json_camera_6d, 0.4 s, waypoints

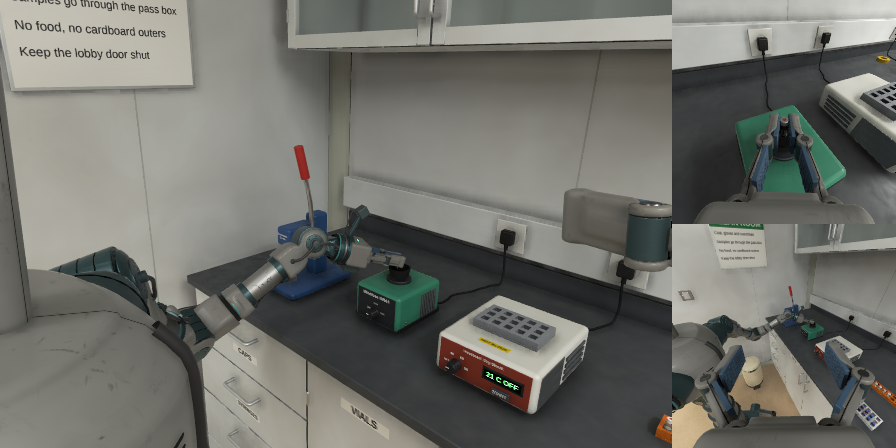R 168 -11 254, -32 -19 93, 94 -11 31, 96. L 141 83 1107, 91 20 37, 30 30 -90, 10. Base. Camera 573, 1 -95 -31
{"right": {"position": [0.168, -0.011, 0.254], "rotation": [-0.046, -0.975, -0.217, 0.945, -0.113, 0.308], "gripper": 0.096}, "left": {"position": [0.141, 0.083, 1.107], "rotation": [0.290, -0.932, -0.217, 0.298, 0.304, -0.905], "gripper": 0.010}, "base": [0.000, 0.000, 0.000]}

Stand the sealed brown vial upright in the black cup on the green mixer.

{"right": {"position": [0.167, -0.011, 0.254], "rotation": [-0.046, -0.975, -0.219, 0.945, -0.114, 0.307], "gripper": 0.096}, "left": {"position": [0.141, 0.088, 1.108], "rotation": [0.290, -0.932, -0.217, 0.299, 0.303, -0.905], "gripper": 0.000}, "base": [0.000, 0.000, 0.000]}
